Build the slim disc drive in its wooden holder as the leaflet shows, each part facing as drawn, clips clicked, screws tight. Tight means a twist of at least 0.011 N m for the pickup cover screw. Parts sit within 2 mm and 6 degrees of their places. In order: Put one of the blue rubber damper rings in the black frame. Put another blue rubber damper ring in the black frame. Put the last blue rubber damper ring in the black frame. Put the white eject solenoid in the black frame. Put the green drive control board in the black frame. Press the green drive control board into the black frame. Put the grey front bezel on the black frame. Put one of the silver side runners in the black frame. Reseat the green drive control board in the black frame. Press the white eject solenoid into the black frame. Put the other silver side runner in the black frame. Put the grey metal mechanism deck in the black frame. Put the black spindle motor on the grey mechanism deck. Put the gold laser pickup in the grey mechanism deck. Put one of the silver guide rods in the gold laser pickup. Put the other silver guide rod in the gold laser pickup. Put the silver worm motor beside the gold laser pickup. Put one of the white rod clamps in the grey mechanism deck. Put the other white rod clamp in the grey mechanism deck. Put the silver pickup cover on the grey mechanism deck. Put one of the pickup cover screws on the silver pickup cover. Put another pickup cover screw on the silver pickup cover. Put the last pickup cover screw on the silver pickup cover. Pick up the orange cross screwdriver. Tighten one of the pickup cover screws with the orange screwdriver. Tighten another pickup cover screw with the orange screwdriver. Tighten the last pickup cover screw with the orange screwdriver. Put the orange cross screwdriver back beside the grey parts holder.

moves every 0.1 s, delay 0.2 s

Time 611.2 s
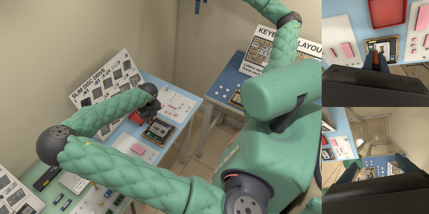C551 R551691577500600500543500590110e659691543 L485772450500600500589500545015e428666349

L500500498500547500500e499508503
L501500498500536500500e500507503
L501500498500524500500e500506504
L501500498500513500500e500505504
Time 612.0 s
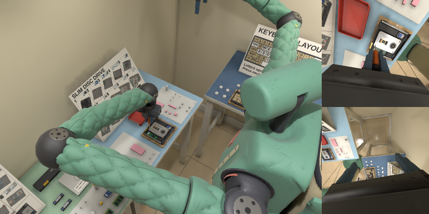C551 R551691577500600500543500590110e660691543 L485772450500600501592501461015e427667349

L501494499499498500500
L500493499500493500500
L500495499500486500500
L500498498500471500500
L501498498500457500500e502500505
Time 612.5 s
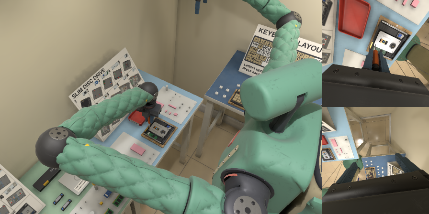C551 R551691577500600500543500590110e660691543 L485770450500600500595500468015e427666348

L500498499501449500500e502498505
L500498500501449500500e502498506
L500498499500448500500e502499506
L501499498500447500500e502500506
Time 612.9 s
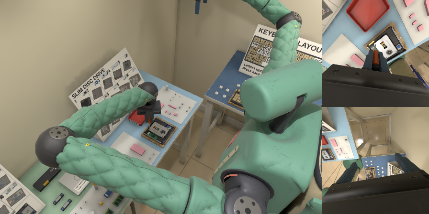C551 R551691577500600500543500590110e660691543 L485770450500600500598500519015e427665349

L500499499500448500500e502500505
L500498499500448500500e502499505
L500499498500448500500e502500505
L501498498501447500500e502498506
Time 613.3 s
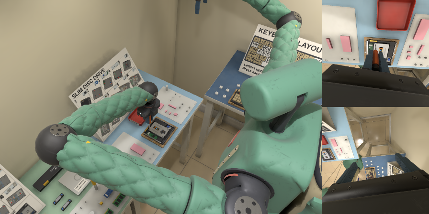C551 R551691577500600500543500590110e660691543 L485770450500600500551500586015e428663350

L501498499501448500500e502498506
L501498499500447500500e503498507
L501499498500447500500e503499507
L501499499500448500500e503498506
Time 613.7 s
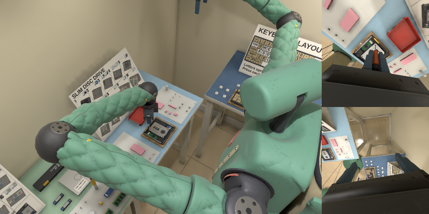C551 R551691577500600500543500590110e660691543 L485770450500600500478500597015e429660350

L500498499500448500500e503497507
L500499498500449500500e503498507
L500498499500447500500e503496507
L501499499500448500500
